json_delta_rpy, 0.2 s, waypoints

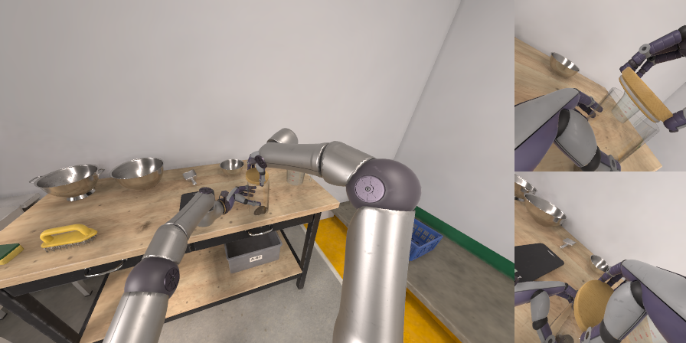R 595 -361 200, 19 -3 -98, 98 -8 19, 90, tips 16 1 137, 28 107 138, 6 109 138, -16 102 134. L 600 -357 87, -29 -92 -27, -95 31 -1, 91, tips 17 0 137, 28 -109 139, 6 -107 138, -17 -104 134. Camera 48 -46 571, 75 -44 -49, -50 -86 0

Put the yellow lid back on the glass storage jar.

{"right": {"position": {"x": -4.8, "y": -6.3, "z": -11.9}, "rotation": {"roll": -0.5, "pitch": 1.5, "yaw": -0.5}, "grip": 0.71, "thumb": {"thumb_x": 4.0, "thumb_y": 43.0, "thumb_z": -5.0}, "index": {"index_x": -1.9, "index_y": -25.0, "index_z": 1.0}, "middle": {"middle_x": 0.0, "middle_y": -15.3, "middle_z": -0.1}, "ring": {"ring_x": 0.0, "ring_y": -4.6, "ring_z": 0.1}}, "left": {"position": {"x": -0.9, "y": -0.3, "z": -2.8}, "rotation": {"roll": 1.0, "pitch": 0.1, "yaw": -0.3}, "grip": 0.73, "thumb": {"thumb_x": 0.0, "thumb_y": -39.8, "thumb_z": -3.0}, "index": {"index_x": 6.0, "index_y": 19.0, "index_z": 2.9}, "middle": {"middle_x": -1.0, "middle_y": 14.8, "middle_z": -1.1}, "ring": {"ring_x": -6.0, "ring_y": 6.0, "ring_z": 0.7}}}
